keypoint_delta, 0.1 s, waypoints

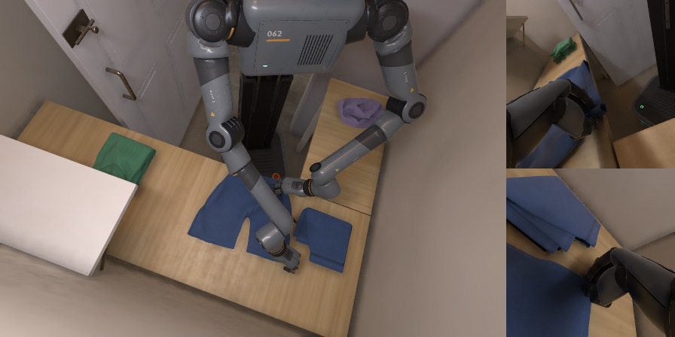R 205 1071 19, -9 98 -15, 89 1 -45, 7, tips 18 41 119, 25 62 122, 6 66 123, -14 66 121. L 223 1071 293, -6 100 2, 98 6 -20, 12, tips 18 -38 120, 25 -65 123, 6 -69 123, -14 -68 121. Base. Camera 1887, 8 94 33, 100 -8 0

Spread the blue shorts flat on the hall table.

R497501500506501499498500503t500497502i500500501m500498501r500497500 L498501501489499500514501495t501493498i499508498m500506499r501504500 B500500500
